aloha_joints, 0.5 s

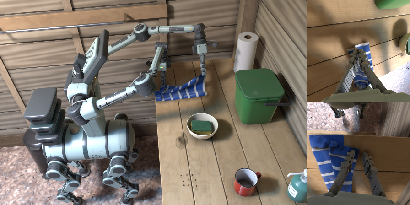R joints 111 0 -97 79 -68 88 -93, 498 131 865, -1 0 -100, 17 98 0, 26. L joints 110 19 -102 44 -54 87 -152, 727 94 945, 7 -39 -92, 2 -92 39, 2. Torso joints 235. Camera 454 -1218 1935, -1 74 -67, 100 -4 -7
[1.920, 0.327, -1.779, 0.760, -0.948, 1.510, -2.658, 0.02, 1.939, 0.003, -1.693, 1.377, -1.178, 1.530, -1.624, 0.23, 0.235]

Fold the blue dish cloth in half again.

[1.919, 0.326, -1.778, 0.758, -0.947, 1.511, -2.660, 0.00, 1.930, 0.019, -1.701, 1.404, -1.189, 1.520, -1.614, 0.08, 0.235]
